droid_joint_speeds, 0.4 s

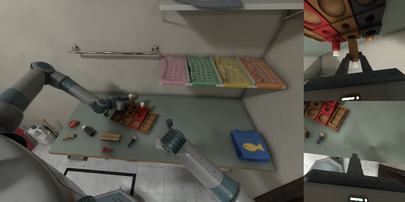R joints 50 49 -59 139 54 -95 52, 487 -191 148, 34 16 -93, 42 -91 0, 0. L joints 86 45 -124 118 -5 -61 -67, 696 211 131, 87 -14 -47, 14 99 -3, 37. Torso joints 722. Base. Camera 155 -303 834, 60 37 -71, 51 -86 -3

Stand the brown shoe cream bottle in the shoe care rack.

[0.00, 0.00, 0.00, 0.00, 0.00, 0.00, 0.00, 1.00, -0.06, -0.05, 0.00, -0.07, -0.07, 0.00, 0.00, 0.79, 0.000, 0.000, 0.000, 0.000]
